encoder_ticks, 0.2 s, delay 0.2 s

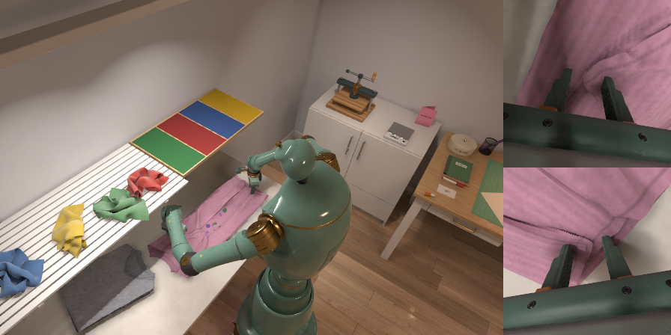R joints 64 48 -86 101 90 -88 35, 431 -240 806, 0 0 -100, 73 -69 0, 40. L joints 50 37 -54 80 88 -101 -12, 515 261 811, 2 -7 -100, -97 -25 0, 41. Torso joints 350. Base. Camera -282 897 2302, 38 -60 -70, -80 -60 8
2771,2591,1065,3194,3068,1047,2449,40,2616,2463,1435,2954,3054,897,1908,41,350,0,0,2048

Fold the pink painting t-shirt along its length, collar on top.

2761,2585,1064,3181,3055,1060,2441,40,2611,2455,1433,2939,3042,909,1897,41,350,0,0,2048
